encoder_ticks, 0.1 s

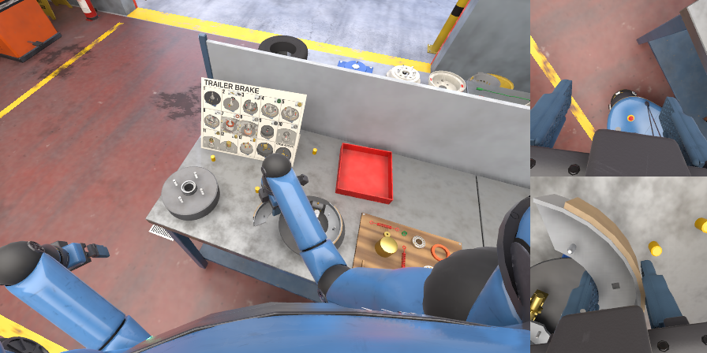R joints -16 8 101 0 -108 -87, 463 -102 117, 0 1 -100, 97 24 1, 46. L joints 43 -6 130 7 -109 -20, 346 431 198, 26 10 -96, 34 -94 0, 94. Torso joints 837. Base. Camera 99 -12 879, 53 -9 -84, -17 -99 0
1863,2135,3192,2053,822,1054,46,2538,1981,3523,2122,810,1818,94,837,0,0,2048

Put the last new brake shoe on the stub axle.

1893,2110,3226,2049,809,770,30,2539,1981,3524,2122,810,1818,94,837,0,0,2048
